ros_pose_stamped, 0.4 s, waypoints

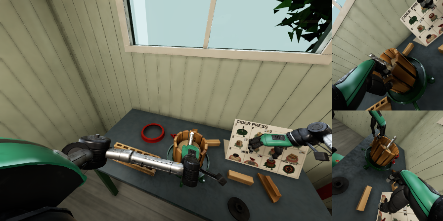R 564 -266 271, 0 0 -100, 13 99 0, 65, tips 15 6 124, 21 87 126, 4 87 126, -13 87 122, -27 89 109. L 417 47 243, 21 13 -97, -97 -4 -22, 8, tips 14 -36 124, 25 -59 126, 6 -59 126, -10 -43 56, -22 -41 51. Base. Camera 83 34 770, 74 32 -59, 39 -92 0
right_pose: {position: {x: 0.5640, y: -0.2657, z: 0.2708}, orientation: {x: 0.064, y: 0.998, z: 0.000, w: 0.001}}
right_gripper: {position: 0.0655}
right_thumb: {thumb_x: 0.0152, thumb_y: 0.0064, thumb_z: 0.1245}
right_index: {index_x: 0.0207, index_y: 0.0869, index_z: 0.1257}
right_middle: {middle_x: 0.0041, middle_y: 0.0869, middle_z: 0.1258}
right_ring: {ring_x: -0.0129, ring_y: 0.0868, ring_z: 0.1216}
right_little: {little_x: -0.0274, little_y: 0.0888, little_z: 0.1093}
left_pose: {position: {x: 0.4171, y: 0.0473, z: 0.2429}, orientation: {x: -0.722, y: 0.681, z: -0.034, w: 0.121}}
left_gripper: {position: 0.0083}
left_thumb: {thumb_x: 0.0145, thumb_y: -0.0358, thumb_z: 0.1236}
left_index: {index_x: 0.0247, index_y: -0.0590, index_z: 0.1256}
left_middle: {middle_x: 0.0064, middle_y: -0.0593, middle_z: 0.1261}
left_ring: {ring_x: -0.0103, ring_y: -0.0432, ring_z: 0.0560}
left_little: {little_x: -0.0218, little_y: -0.0415, little_z: 0.0506}
base: {forward: 0.0000, left: 0.0000, turn_left: 0.000}

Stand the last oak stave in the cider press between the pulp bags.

right_pose: {position: {x: 0.5632, y: -0.2655, z: 0.2715}, orientation: {x: 0.064, y: 0.998, z: 0.000, w: 0.001}}
right_gripper: {position: 0.0648}
right_thumb: {thumb_x: 0.0149, thumb_y: 0.0063, thumb_z: 0.1245}
right_middle: {middle_x: 0.0041, middle_y: 0.0871, middle_z: 0.1259}
right_ring: {ring_x: -0.0128, ring_y: 0.0876, ring_z: 0.1216}
right_little: {little_x: -0.0274, little_y: 0.0885, little_z: 0.1094}
left_pose: {position: {x: 0.4222, y: 0.0517, z: 0.2470}, orientation: {x: -0.723, y: 0.685, z: -0.029, w: 0.082}}
left_gripper: {position: 0.0000}
left_thumb: {thumb_x: 0.0154, thumb_y: -0.0526, thumb_z: 0.1176}
left_index: {index_x: 0.0219, index_y: -0.0459, index_z: 0.1206}
left_middle: {middle_x: 0.0055, middle_y: -0.0460, middle_z: 0.1200}
left_ring: {ring_x: -0.0104, ring_y: -0.0435, ring_z: 0.0559}
left_little: {little_x: -0.0212, little_y: -0.0411, little_z: 0.0507}
base: {forward: -0.0001, left: 0.0000, turn_left: 0.000}
